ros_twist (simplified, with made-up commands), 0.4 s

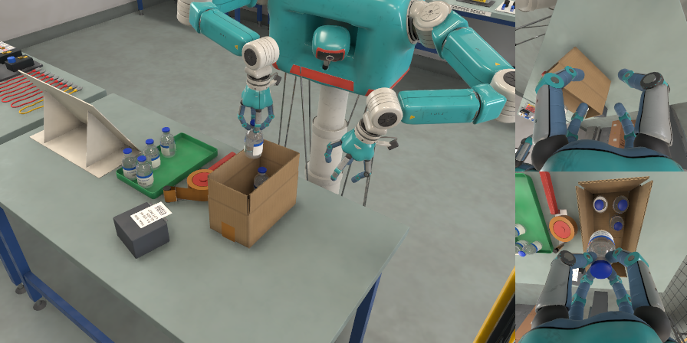R 434 -31 319, -1 -8 -100, 74 67 -6, 19, tips 0 -17 122, 17 0 122, 0 15 122, -15 0 123. L 424 231 281, -1 -35 -94, 2 94 -35, 66, tips 0 40 123, 39 0 123, 0 -39 123, -39 0 123. Base. Camera 1299 558 969, -66 -44 -61, -56 83 1

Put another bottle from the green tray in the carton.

right_twist: {linear: {x: 0.012, y: -0.021, z: -0.193}, angular: {x: 0.00, y: 0.00, z: 0.00}}
right_gripper: {position: 0.004}
right_thumb: {thumb_x: 0.000, thumb_y: 0.000, thumb_z: 0.000}
right_index: {index_x: 0.000, index_y: 0.000, index_z: 0.000}
right_middle: {middle_x: 0.000, middle_y: 0.000, middle_z: 0.000}
right_ring: {ring_x: 0.000, ring_y: 0.000, ring_z: 0.000}
left_twist: {linear: {x: 0.000, y: 0.000, z: 0.000}, angular: {x: 0.00, y: 0.00, z: 0.00}}
left_gripper: {position: 0.066}
left_thumb: {thumb_x: 0.000, thumb_y: 0.000, thumb_z: 0.000}
left_index: {index_x: 0.000, index_y: 0.000, index_z: 0.000}
left_middle: {middle_x: 0.000, middle_y: 0.000, middle_z: 0.000}
left_ring: {ring_x: 0.000, ring_y: 0.000, ring_z: 0.000}
cmd_vel: {linear: {x: 0.000, y: 0.000}, angular: {z: 0.000}}
